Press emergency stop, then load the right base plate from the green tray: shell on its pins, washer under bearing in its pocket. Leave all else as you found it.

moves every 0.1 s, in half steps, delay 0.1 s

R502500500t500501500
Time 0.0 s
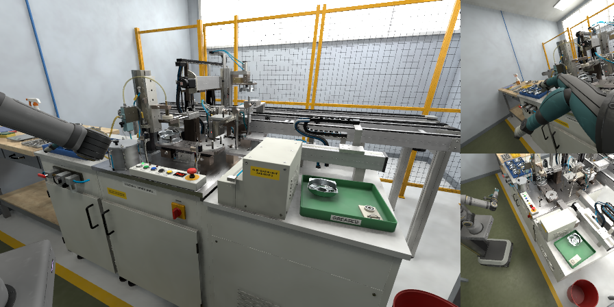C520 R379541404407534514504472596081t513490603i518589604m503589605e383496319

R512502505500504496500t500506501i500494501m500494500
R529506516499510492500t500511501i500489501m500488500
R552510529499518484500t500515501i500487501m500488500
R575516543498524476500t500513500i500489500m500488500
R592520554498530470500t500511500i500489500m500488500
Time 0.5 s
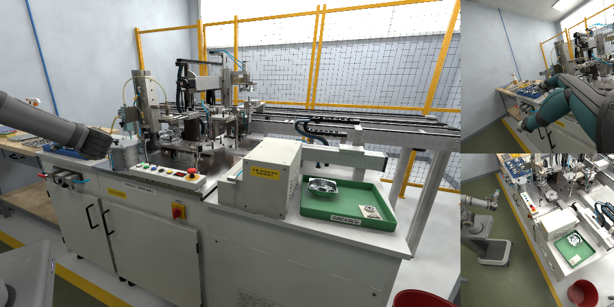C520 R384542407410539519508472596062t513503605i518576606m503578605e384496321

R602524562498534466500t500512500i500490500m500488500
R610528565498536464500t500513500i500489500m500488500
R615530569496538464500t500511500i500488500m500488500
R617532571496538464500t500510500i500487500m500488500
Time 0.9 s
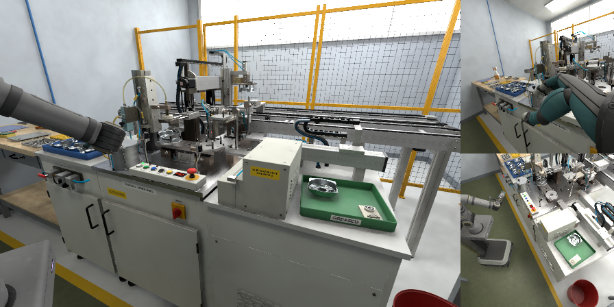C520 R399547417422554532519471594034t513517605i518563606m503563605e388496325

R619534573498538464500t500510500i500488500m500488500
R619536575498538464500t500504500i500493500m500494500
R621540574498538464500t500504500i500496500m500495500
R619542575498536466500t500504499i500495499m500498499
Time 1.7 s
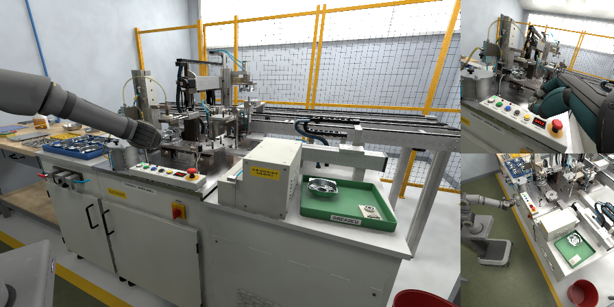C520 R437560441461576552540463584001t513533603i517545604m503548604e402503341

R617556573498524476500
R609554569499522478500i500501500
R598552562499520482500
R579558549501518486500
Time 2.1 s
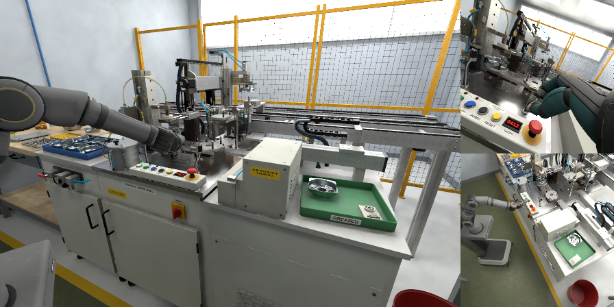C520 R454568452477581554545459580007t513530605i517549606m503549605e410512352

R556566537501512490500
R535570522501508492500
R519566511
R508556503
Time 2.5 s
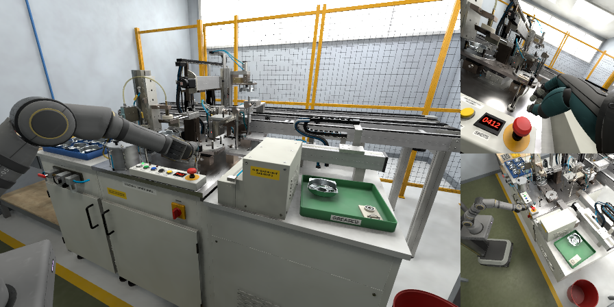C520 R463578458485582556547456577007t513530605i518549606m503549605e415520357

R504548500
R500542500
R500538498
R500536500
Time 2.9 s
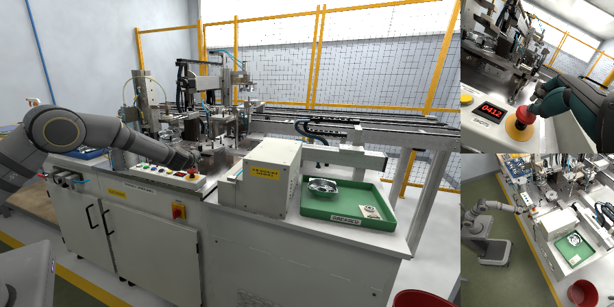C520 R464585458487582556547455576003t514533604i518549606m503549605e417523358

Rt498494501
Rt497493502
Rt496490503
Rt495489503
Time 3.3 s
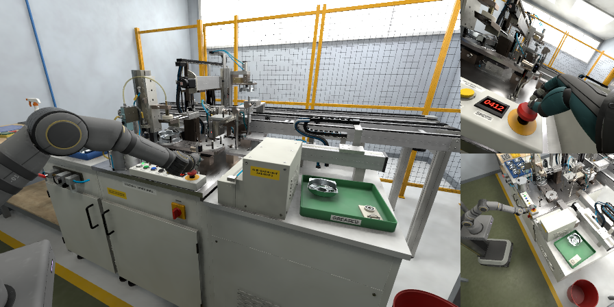C520 R464587458487581557547455576000t516537602i518549606m503550605e417524359

Rt494487503m500498500
Rt494486503
R502496502t493484504
R502468500t492483503m500498499
R509438483494502500500t492482503
R521414457490504497500t494484502m500500499e470448472
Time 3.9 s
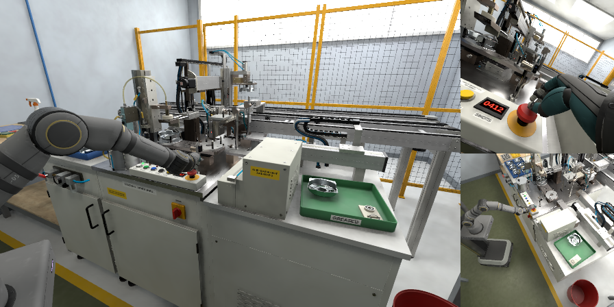C520 R464586459487582556547456576007t512529605i518549606m503548605e416522358

R535412426486506495500t500493500i500506500m500506500
R548432401479508491500t504499499i500509500m500510501
R559456382475510492500t504502499
R562472372473512490500t503502499m500505500
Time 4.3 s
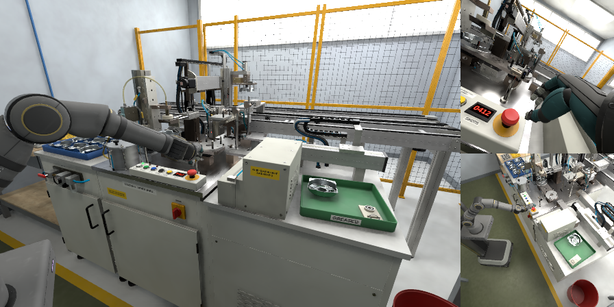C520 R470574448491586550548460578024t511519605i518555606m503555605e412513351

R564478368471512490500
R564482366471512490500
R564484366471512490500
R562486364471512490500
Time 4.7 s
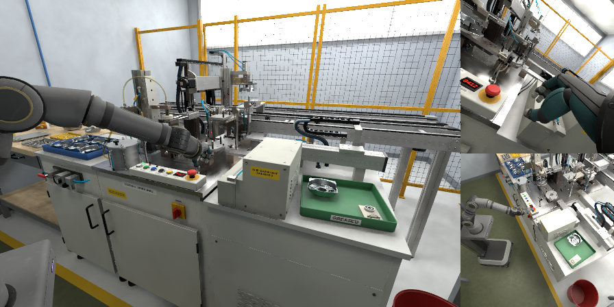C520 R480571427499593537551469580025t513520604i518558606m503558605e409508345

R558486364471512490500
R553488362473512490500
R551490362473512492500
R549492361473512492500
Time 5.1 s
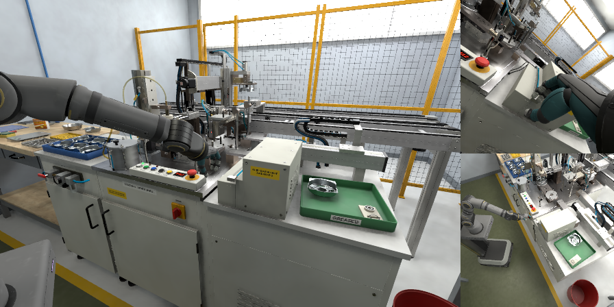C520 R489569406506597523555477580025t513520604i518558606m503558605e407504339

R545494361473510492500
R543496359471510490500e489490479
R541496357471510490500
R539496357473512490500
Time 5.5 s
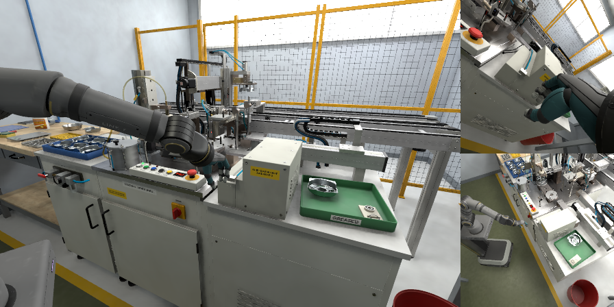C520 R496568384512599509559485580025t513520604i518558606m503558605e406502335

R537498357473512490500
R537498357473512490500
R535500357473510492500
R533500358473510492500
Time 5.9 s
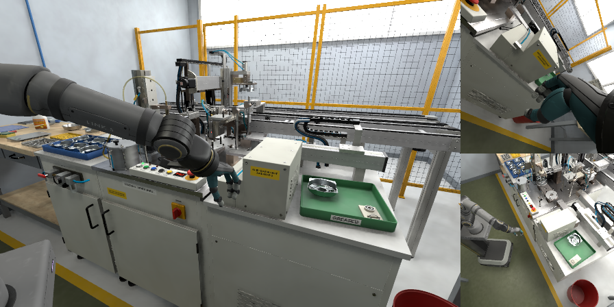C520 R502568362518598494563493577025t513520604i518558606m503558605e405501332

R531502356473510492500
R531502356473512490500
R529502356475512490500
R529504356475512490500
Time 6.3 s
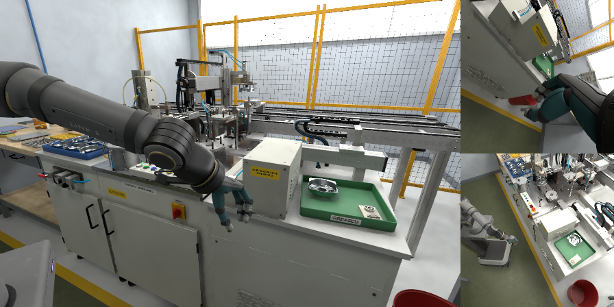C520 R507568339522595480567500574025t513520604i518558606m503558605e407501329

R529504360475510492500
R528504366475510492500e526510492
R525502382480508493500
R520502405482506493500
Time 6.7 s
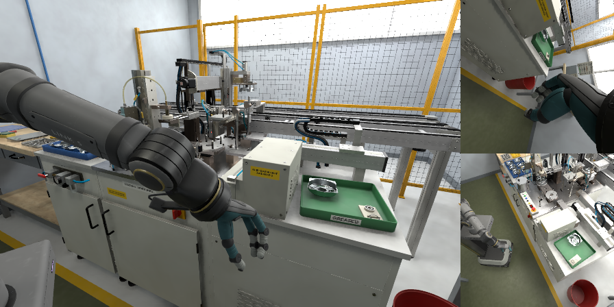C520 R512568317525591467571506570025t513520604i518558606m503558605e410503327

R514500433488506495500
R508500461
hold
hold
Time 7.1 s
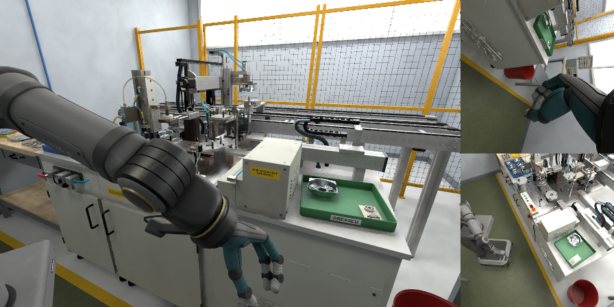C520 R514568307527588460573508568025t513520604i518558606m503558605e412503326

hold
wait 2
R502494502
R502480500e500482502
R502462500e500464502
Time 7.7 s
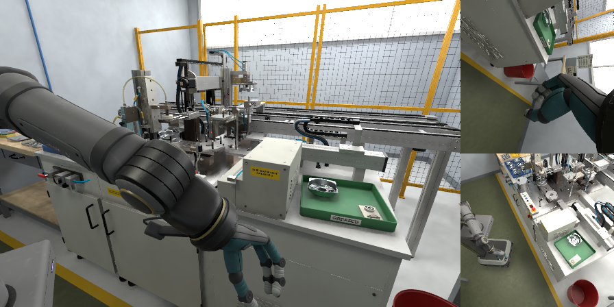C520 R514568306527588460573508568025t513520604i518558606m503558605e412503326

R500444500e500448502
R500436500e498442500
R500436502e498442500
R500440500e500442500
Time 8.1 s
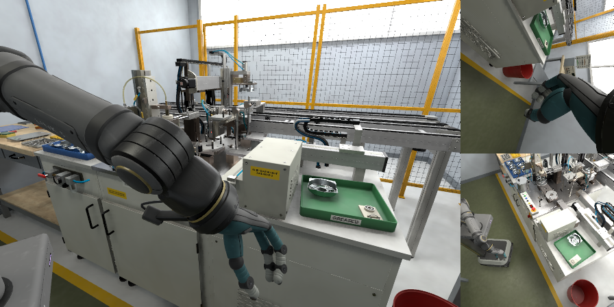C520 R514560306527588460573508568025t513520604i518558606m503558605e411495326

R500450500e502442500
Re504456500
R500484500
hold
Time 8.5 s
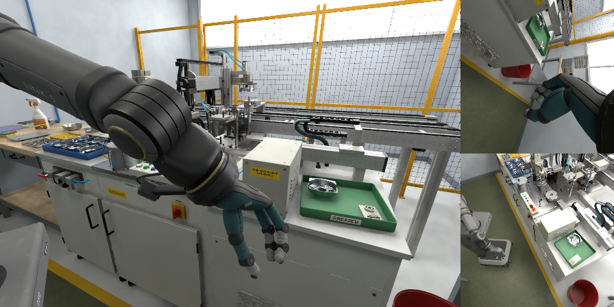C520 R514552306527588460573508568025t513520604i518558606m503558605e412487326

hold
hold
R502498500
B504499502
B510496507
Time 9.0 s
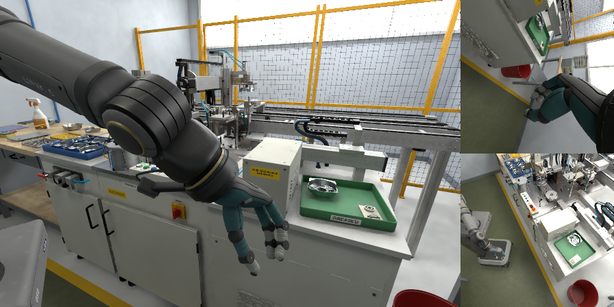C520 R514552306527588460573508568025t513520604i518558606m503558605e412487327

B519493512
B527491517
B535489522
B542486527
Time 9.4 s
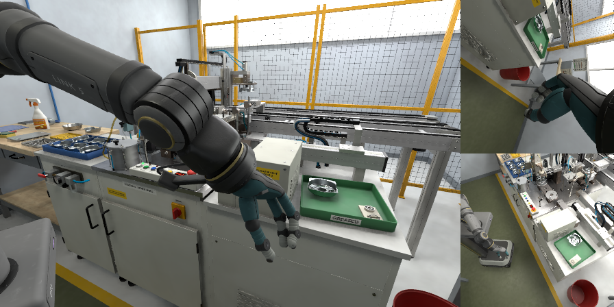C520 R523552315528588461571508570025t513520604i518558606m503558605e422487332

B549484531
B554482535
B559481538
B564479541
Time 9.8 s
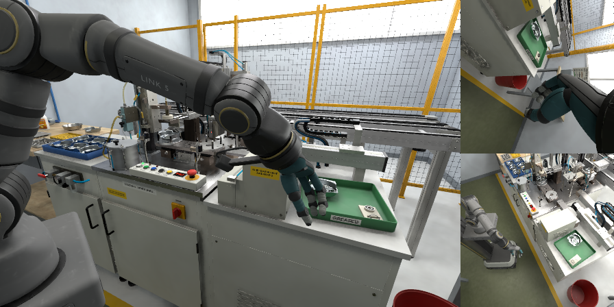C520 R543552336532588464564508577025t513520604i518558606m503558605e442487344

B567479543
B569478544
B570478545
B570478545
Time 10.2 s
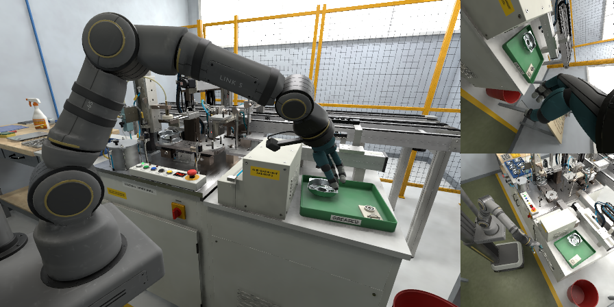C520 R566552367536588468553508584025t513520604i518558606m503558605e465487363

B569479544
B566479542
B563480540
B559481538
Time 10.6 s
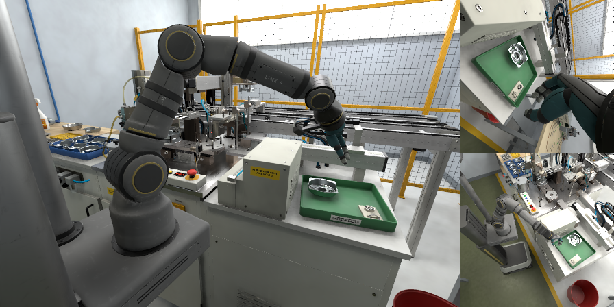C520 R586552401540588473542509590025t513520604i518558606m503558605e486487384

B554482535
B548484531
B542486527
B535489522
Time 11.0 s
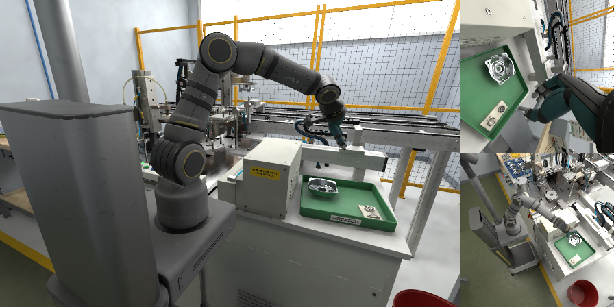C520 R598552429542588477533509594025t513520604i518558606m503558605e499487401

B526491517
B518494512
B510496506
hold
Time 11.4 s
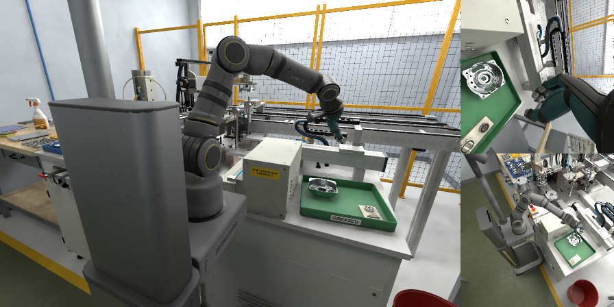C520 R602552443543588479529509595025t513520604i518558606m503558605e504487408

hold
hold
hold
hold
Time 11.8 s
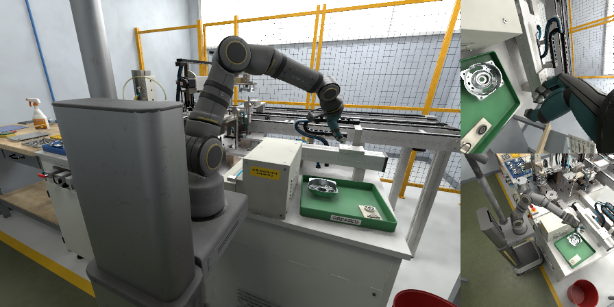C520 R603552443543588479529508595025t513520604i518558606m503558605e504487408

R500514498506498504500
R496530496512498507500
R494554494521496515500
R492574493529494518500
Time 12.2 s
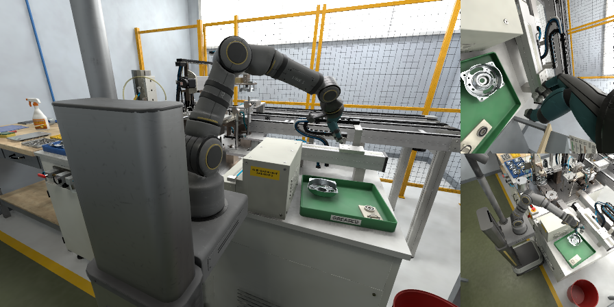C520 R602555442542589483528506596025t513520604i518558606m503558605e506487407

R487594491535492522500
R485608491538492524500
R481620489538492524500
R479628489535494522500
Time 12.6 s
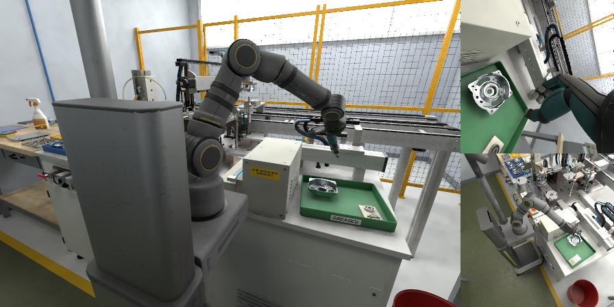C520 R600569442531595500524492597025t513520604i518558606m503558605e514491405

R479626489529496518500
R477618489523496513500
R480596493514498507500e547542507
R482574495
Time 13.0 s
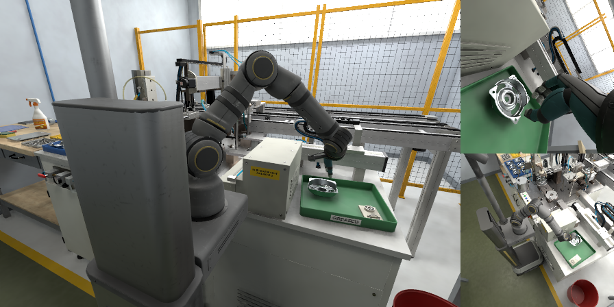C520 R596588441521596515523480595025t513520604i518558606m503558605e524498405

R490546497
R494524498
hold
hold
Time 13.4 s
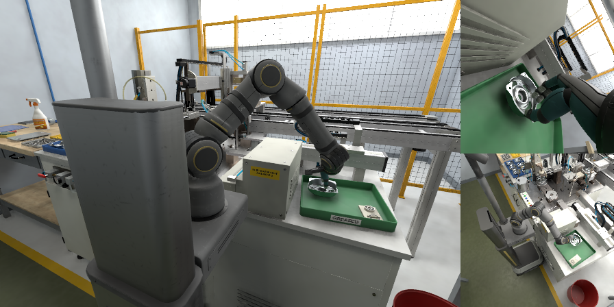C520 R594596440521596518523478595025t513520604i518558606m503558605e527501406

hold
hold
R504518504
R508538505
R508552507
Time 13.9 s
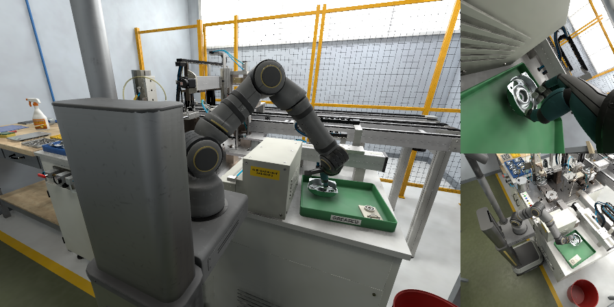C520 R594597440521596517523478595025t513520604i518558606m503558605e528502407

R506554506
R504548504
R502540502
R500528502
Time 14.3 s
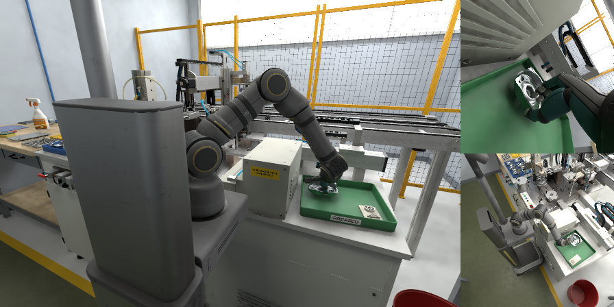C520 R596605441520596517523478595025t513520604i518558606m503558605e532507408

hold
hold
Rt500503500i500496500m500498500
Rt500505500i500494500m500495500
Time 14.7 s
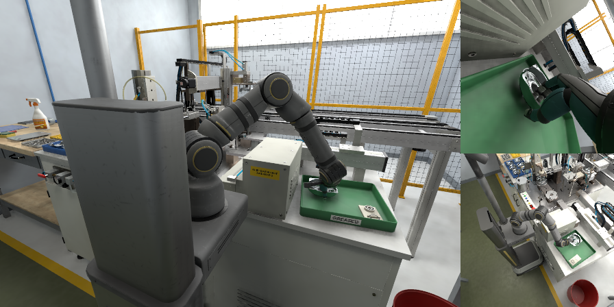C520 R596608441521596517523478595025t513520604i518558606m503558605e533508408

Rt500505500i500494500
Rt500505500i500494500m500495500
Rt500504500i500494500m500495500
Rt500504500i500494500m500495500
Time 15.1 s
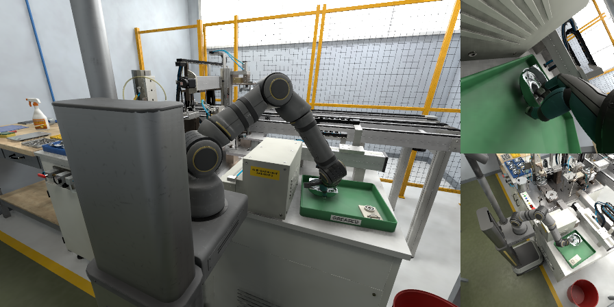C520 R595608441521596517523478595013t513526604i518551606m503552605e533508408

Rt500504500i500493500m500495500
Rt500504500i500494499m500495500
Rt500504500i500495499m500495500
Rt500504500i500498499m500495500
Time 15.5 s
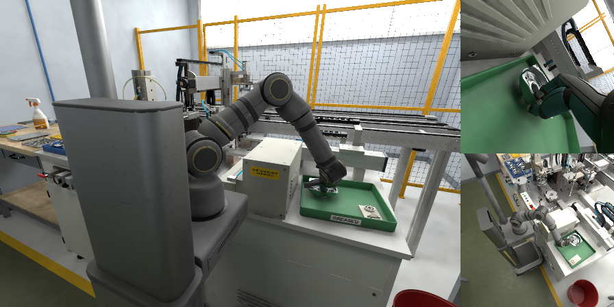C520 R596608441521596517523478595002t513530605i518544606m503546605e533508408

Rt500503499i500497499m500499499
Rt501509497i499492497m500498498
Rt501514494i499489495m500496497
Rt502515494i499488495
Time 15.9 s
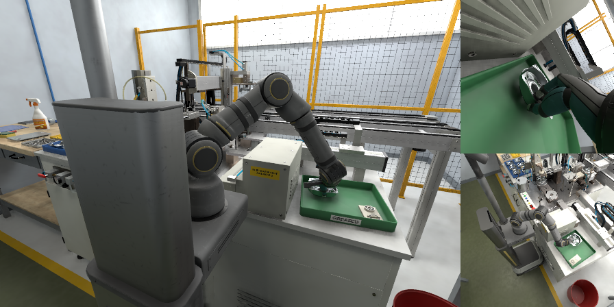C520 R596608441521596517523478595000t513532604i518542605m503545605e533508408

R502498498t502515494m501495498
R508498494500496500500
R515498485500490500500t501515494
R524498472500484500500
